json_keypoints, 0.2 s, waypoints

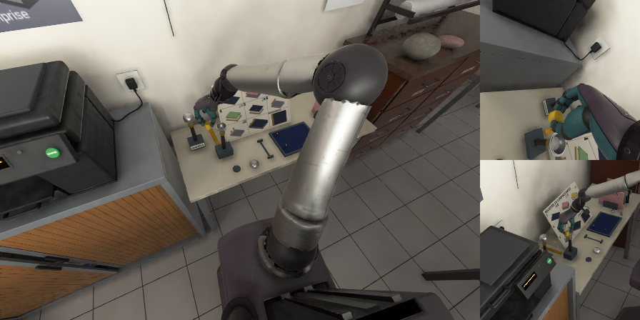R 567 134 258, 0 0 -100, 55 84 0, 20, tips 16 27 124, 24 62 125, 7 63 126, -10 42 58, -21 41 53. Camera 12 136 776, 55 -14 -82, -24 -97 0
{"arm": {"points": [567.2, 133.3, 377.5, 555.7, 116.8, 257.5, 577.6, 150.5, 257.5], "thumb": [15.9, 27.4, 124.3], "index": [23.5, 61.8, 125.1], "middle": [6.6, 63.3, 125.5], "ring": [-9.6, 41.7, 58.2], "little": [-21.1, 40.7, 52.9]}}

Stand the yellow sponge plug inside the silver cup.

{"arm": {"points": [586.0, 98.4, 376.8, 578.4, 87.8, 256.8, 592.8, 109.4, 256.8], "thumb": [16.2, 34.8, 122.5], "index": [23.5, 59.1, 124.4], "middle": [6.2, 59.3, 123.9], "ring": [-9.7, 41.8, 57.9], "little": [-21.2, 40.8, 53.3]}}
